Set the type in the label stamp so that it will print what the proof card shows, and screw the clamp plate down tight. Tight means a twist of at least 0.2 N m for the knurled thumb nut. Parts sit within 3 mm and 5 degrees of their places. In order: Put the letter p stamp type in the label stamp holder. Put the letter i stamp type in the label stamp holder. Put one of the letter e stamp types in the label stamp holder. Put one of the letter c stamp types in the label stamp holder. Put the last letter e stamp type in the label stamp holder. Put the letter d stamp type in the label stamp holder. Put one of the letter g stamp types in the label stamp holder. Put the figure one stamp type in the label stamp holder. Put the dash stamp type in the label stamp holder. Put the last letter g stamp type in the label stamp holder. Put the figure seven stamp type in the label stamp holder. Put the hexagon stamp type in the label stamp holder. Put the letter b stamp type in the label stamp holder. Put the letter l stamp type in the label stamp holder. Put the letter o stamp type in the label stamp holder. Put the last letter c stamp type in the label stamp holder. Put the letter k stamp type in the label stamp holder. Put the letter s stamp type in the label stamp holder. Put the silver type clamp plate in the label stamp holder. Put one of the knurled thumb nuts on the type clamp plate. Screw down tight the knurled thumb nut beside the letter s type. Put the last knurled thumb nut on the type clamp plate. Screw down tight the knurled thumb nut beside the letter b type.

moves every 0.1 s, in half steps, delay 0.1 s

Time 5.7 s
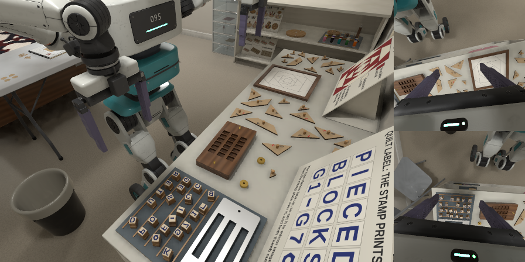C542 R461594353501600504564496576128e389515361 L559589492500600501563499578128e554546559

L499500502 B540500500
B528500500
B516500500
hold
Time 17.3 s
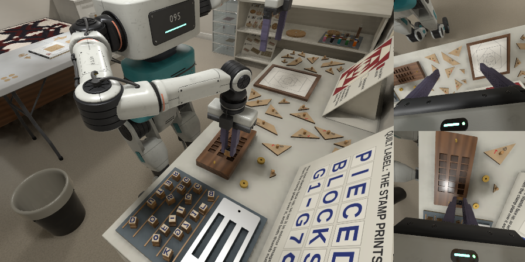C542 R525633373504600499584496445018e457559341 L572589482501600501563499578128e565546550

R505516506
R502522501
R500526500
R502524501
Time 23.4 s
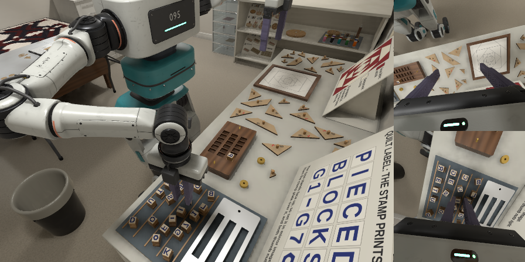C542 R490635332505600500591496459024e414558335 L572589482501600501563499578128e565545551

R490516490
R498518499
R502524501
R503520500
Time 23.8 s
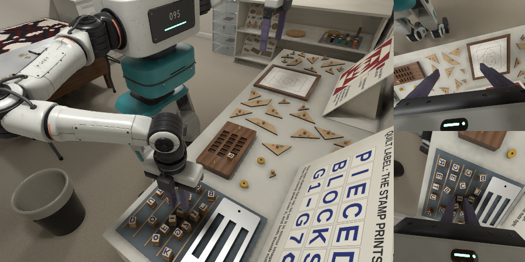C542 R488639330504600500591496460024e412558336 L572589482500600501563499578128e565545551

R500514500
R500510500
R500506500
hold
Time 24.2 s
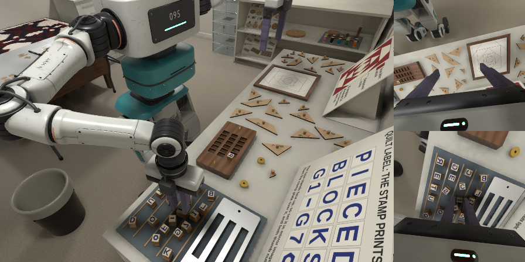C542 R488642330504600500592496460024e413559336 L572589482500600501563499578128e565545551

hold
R500504500
R501510498
R501516498
R498518499
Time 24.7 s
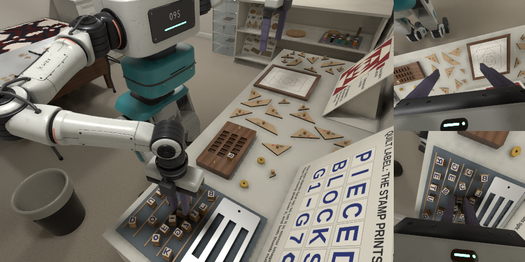C542 R488643330504600500591496460024e413560336 L572589482500600501563499578128e565545551

R498518499
R500514500
hold
hold
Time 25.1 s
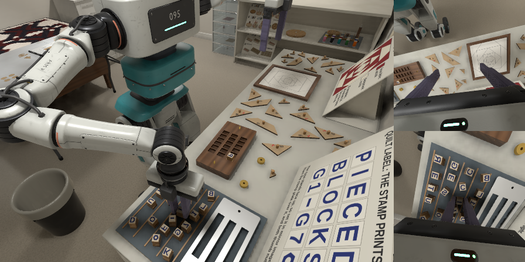C542 R488647329504600500591496460024e413561336 L572589482500600501563499578128e565545551

R500500500500500500488
hold
hold
hold
hold
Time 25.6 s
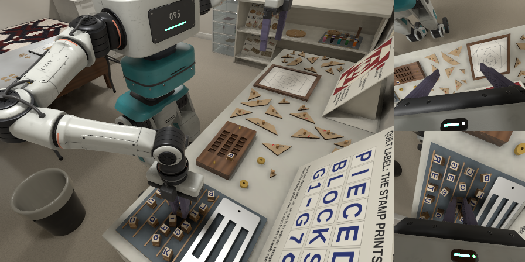C542 R488647329504600499591496460018e414561336 L572589482500600501563499578128e565545551

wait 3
R502486501
R502470501
R501454498
R502448501
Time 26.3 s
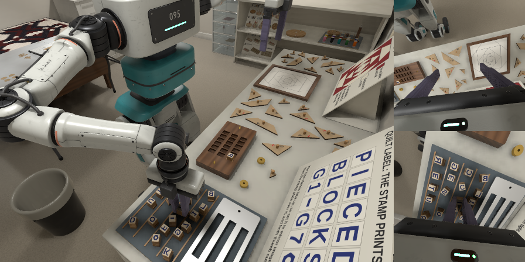C542 R488644330505600499591496460018e413560336 L572589482500600501563499578128e565545551

R505452506
R510466514502500501500
R522482528502502501500
R530494541500504500500
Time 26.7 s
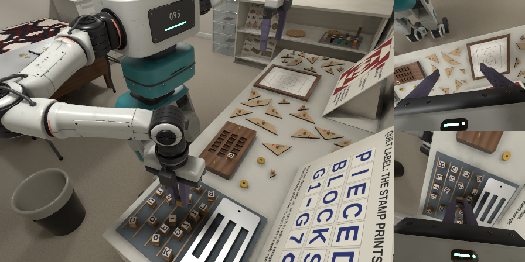C542 R489634331505600500591496460018e413557336 L572589482500600501563499578128e565545551

R541498550500506500500
R549500559500506500500
R553502567500506500500e560502498
R556504571501506498500
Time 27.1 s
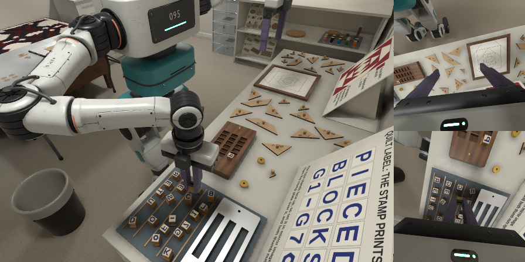C542 R498633342504600500590496456018e422559335 L572589482500600502563499578128e565545551

R558502575501508498500
R560502578501508498500
R561498577500506500500
R559496573500506500500
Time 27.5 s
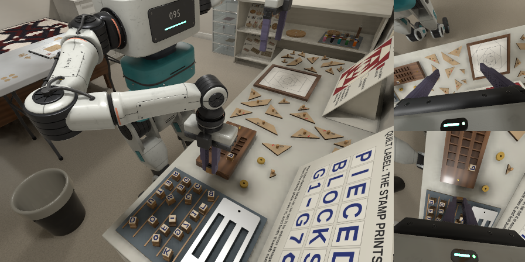C542 R511634358504600500587496451018e438560336 L572589482500600502563499578128e565545551

R556498566501508498500
R551500560501506498500e564498523
R543500550501504498500
R536500542501504498500
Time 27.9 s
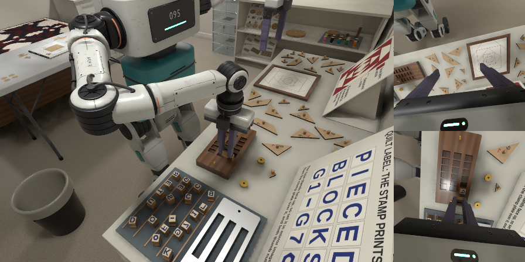C542 R523633373504600499585496447018e455561341 L572589481501600502563498578128e565545551

R525504530500504500500
R516506519
R507512507
R502518501
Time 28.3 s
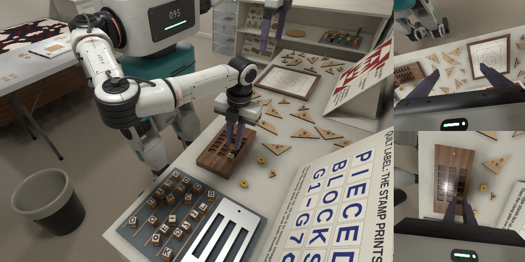C542 R530634380504600499583496445018e463561344 L572589482500600502563499578128e565544551

R500522500
R500522500
R500520500
R498518499
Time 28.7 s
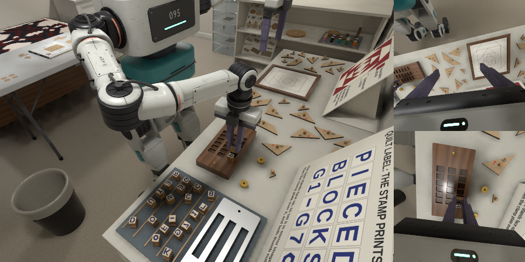C542 R530638381504600499583496445018e463564345 L572589482500600501563499578128e565544551

R498514499
R501510498
hold
hold
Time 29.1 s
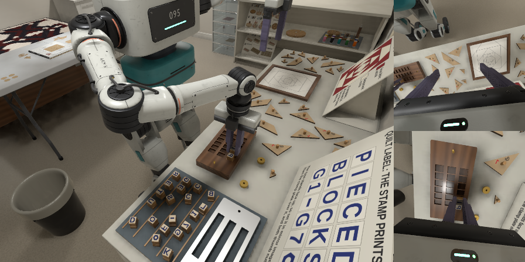C542 R530642380504600499583496445018e463565345 L572589482500600501563499578128e565544551

hold
R500500500
R500502500
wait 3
R498500499
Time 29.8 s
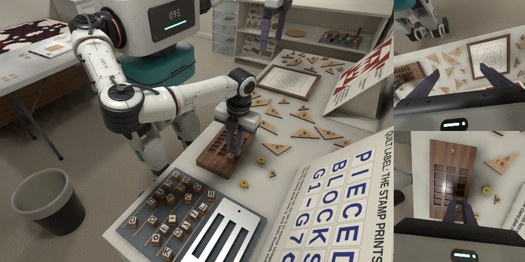C542 R530642380504600499583496445018e463565345 L572589482500600501563499578128e565544551

hold
hold
R500500497
hold
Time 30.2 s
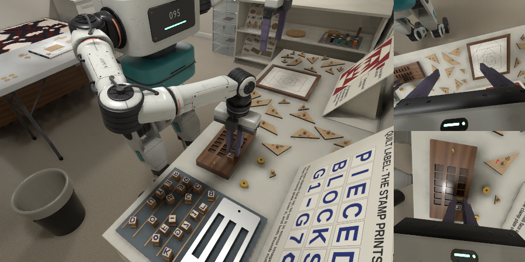C542 R530642380504600499583496445018e463565345 L572589482500600501563499578128e565544551

R501502498
R500506500
R500508500
R498510499
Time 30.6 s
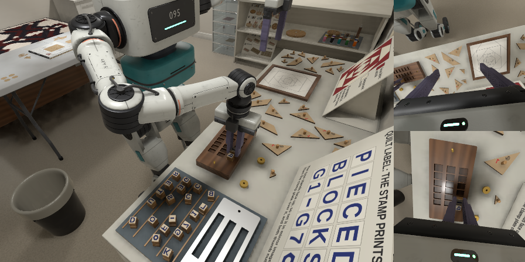C542 R530642380504600499583496445018e463566345 L572589482500600501563499578128e565544551

R498508499
R498506499
hold
hold
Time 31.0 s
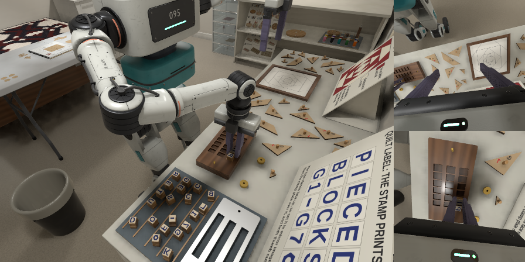C542 R530644380504600500583496445018e463566345 L572589482500600501563499578128e565544551

hold
R498500499500500500514
R498500499500500500506
hold
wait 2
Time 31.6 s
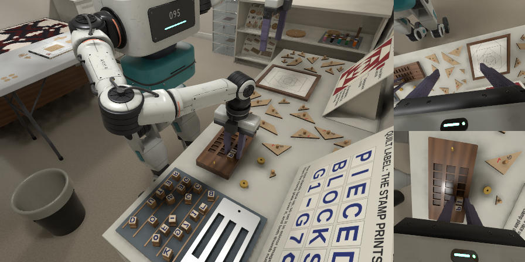C542 R530644380504600500583496445032e462566345 L572589482500600501563499578128e565544551

hold
hold
hold
R500492500
R500482500
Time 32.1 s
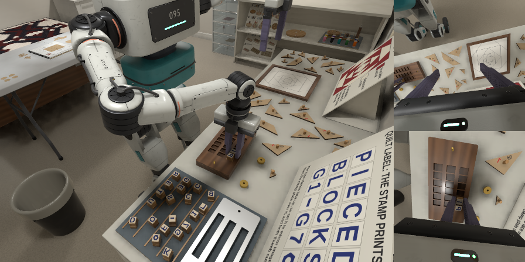C542 R530644380504600500583496445024e463566345 L572589482500600501563499578128e565544551

R501472498
R501464498500502500500
R500468497500508500500
R497478498500516500500
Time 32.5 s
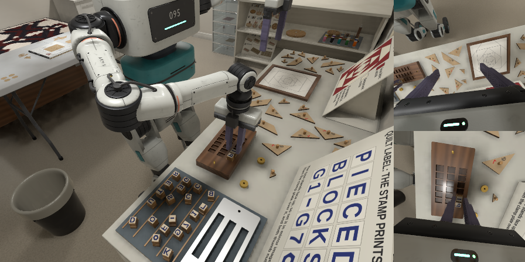C542 R530637380505600499582496443024e462564344 L572589482500600501563499578128e565544551

R496488499500526500500
R494496498500534500500
R492500494500536500500
R490502493500536500500
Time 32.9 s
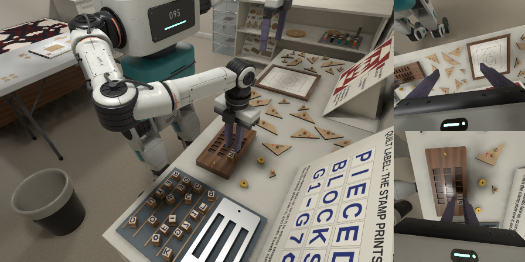C542 R528635379504600498568496427024e461562344 L572589482500600501563499578128e565544551

R487500494500536500500
R484500491500536500500
R482500490500536500500
R480500491499536502500
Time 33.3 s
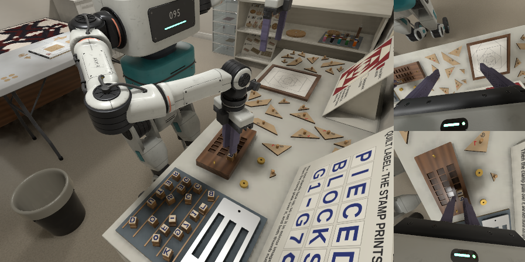C542 R525635377504600497545496411024e458563342 L572589482500600501563499578128e565544551

R478500490499536502500
R478500487500536500500
R476500486500536500500
R475500487502536501500
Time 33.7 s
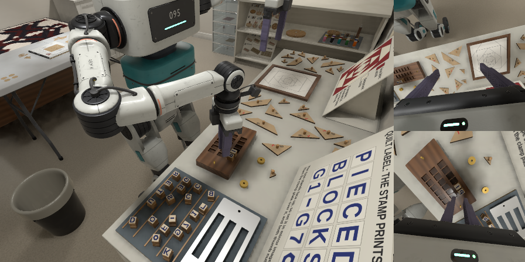C542 R520635374503600496518495402024e454564340 L572589482500600501563499578128e565544551

R475500487502536501500
R474502484500536500500
R473502483500536500500
R473500483500536500500
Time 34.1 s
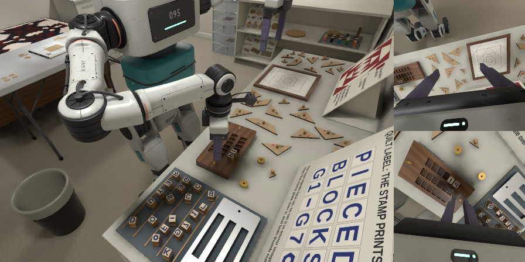C542 R513635371502600496490496401024e447564338 L572589482500600501563499578128e565544551

R471500485500536500500e470492491
R470500484500536500500
R470500484499536502500
R470500484499534502500
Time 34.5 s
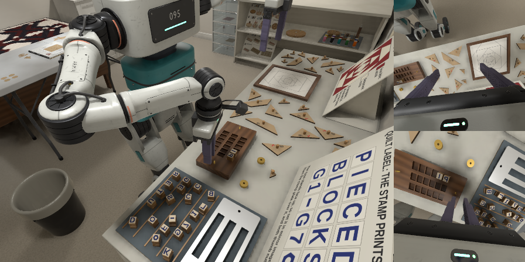C542 R506635367501600496462496407024e439563336 L572589482500600501563499578128e565545551

R470500484500534500500
R470500484500536500500
R470500484502536501500
R471500482502536501500
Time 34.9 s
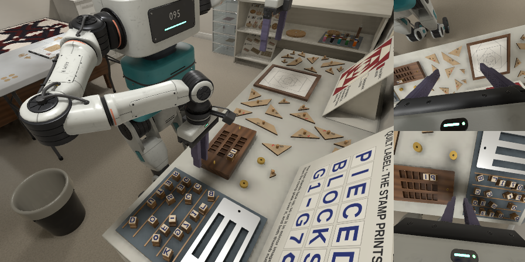C542 R499635364499600495438496421024e432563335 L572589482500600501563499578128e565545551

R471500482500536500500
R470500484500536500500
R471500485499536502500
R472500488499536502500
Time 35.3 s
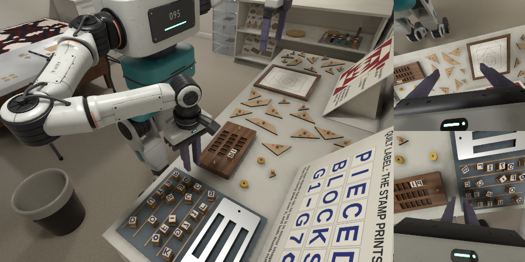C542 R492635360498600496419496442024e423563335 L572589482500600501563499578128e565545551

R471500485500536500500
R471498485500536500500
R473498486500536500500
R475500487500536500500
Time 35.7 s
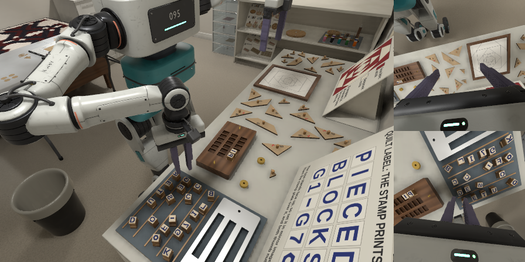C542 R486635357497600497406496467024e416562336 L572589482500600501563499578128e565545551

R478502487500536500500
R478502487502536501500
R479500488502536501500
R481498489500536500500
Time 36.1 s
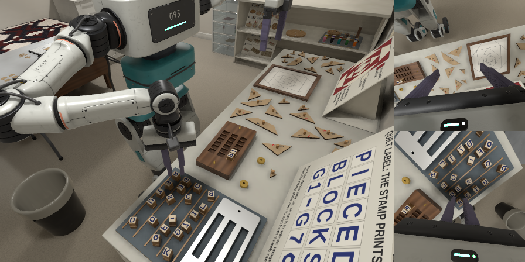C542 R480635355496600498400496495024e409562337 L572589482500600501563499578128e565545551

R481500492499536502500
R483500493499536502500
R486500492500536500500
R487500494500536500500
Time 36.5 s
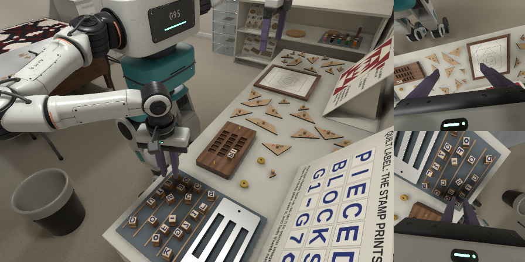C542 R476635353495600499403496523024e405561338 L572589482500600501563499578128e565545551

R489500495500536500500
R492500494500532500500
R497500498500520500500
Re501492498
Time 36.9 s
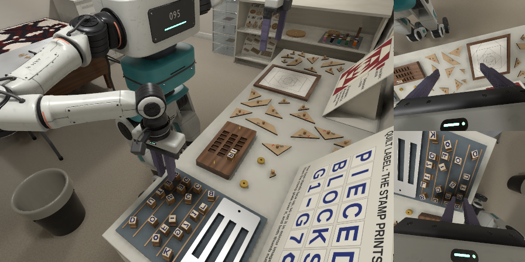C542 R474635353496600500412496547024e402560339 L572589482500600501563499578128e565545551

R500500500
hold
R500502500500500500500
R498506499500508500500
